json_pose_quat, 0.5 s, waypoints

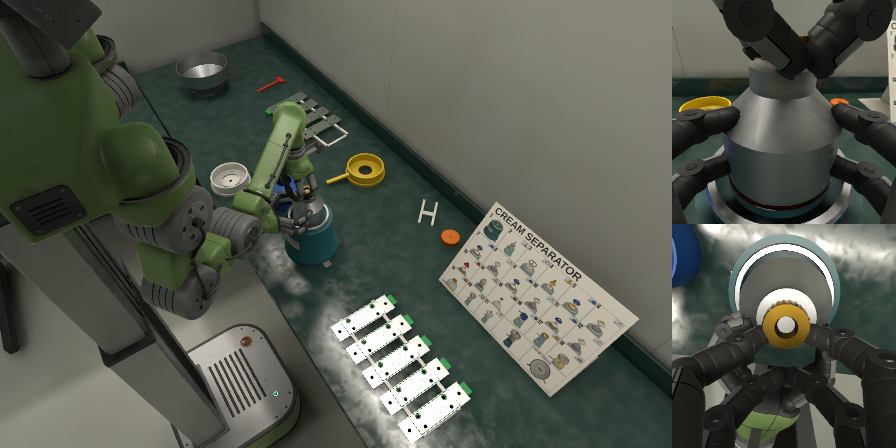R 425 39 1039, 0 0 -100, 15 -99 0, 21, tips 18 -16 147, 18 21 147, -18 7 147, -18 -7 147. L 434 40 970, 99 -13 -9, -13 -99 0, 59, tips 19 39 142, 18 -35 133, -18 -42 133, -18 38 133. Base. Camera 58 -735 1919, 34 54 -77, 83 -55 -2
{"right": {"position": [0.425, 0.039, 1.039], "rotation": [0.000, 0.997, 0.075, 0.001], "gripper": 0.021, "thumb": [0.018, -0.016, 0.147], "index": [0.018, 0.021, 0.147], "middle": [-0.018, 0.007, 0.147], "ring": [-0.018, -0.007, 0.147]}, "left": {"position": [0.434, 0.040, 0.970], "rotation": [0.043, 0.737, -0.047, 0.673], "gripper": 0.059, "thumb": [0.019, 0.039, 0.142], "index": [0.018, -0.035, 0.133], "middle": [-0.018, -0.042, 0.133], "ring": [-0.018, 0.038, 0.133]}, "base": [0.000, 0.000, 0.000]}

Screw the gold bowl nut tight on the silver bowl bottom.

{"right": {"position": [0.427, 0.041, 1.038], "rotation": [0.002, 1.000, -0.015, 0.002], "gripper": 0.002, "thumb": [0.018, 0.013, 0.131], "index": [0.018, -0.019, 0.125], "middle": [-0.018, -0.029, 0.120], "ring": [-0.018, 0.028, 0.121]}, "left": {"position": [0.439, 0.039, 0.961], "rotation": [0.044, 0.740, -0.048, 0.669], "gripper": 0.044, "thumb": [0.018, 0.036, 0.140], "index": [0.018, -0.031, 0.132], "middle": [-0.018, -0.030, 0.131], "ring": [-0.018, 0.030, 0.131]}}
